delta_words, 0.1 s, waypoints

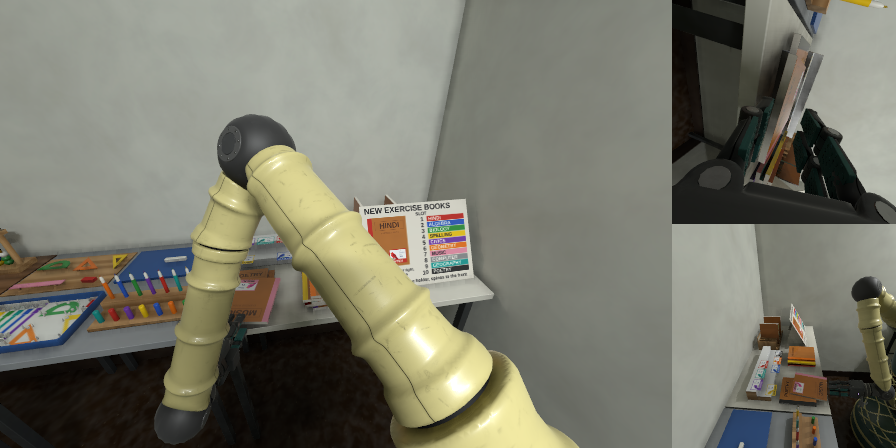R -278 560 448, -1 22 97, -1 -97 22, 36. Base. Head -29 28. Camera 607, 0 47 88, 100 0 0

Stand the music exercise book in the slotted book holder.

R right 2 down 7 away 25 tipnear 1 B500500499 E502501
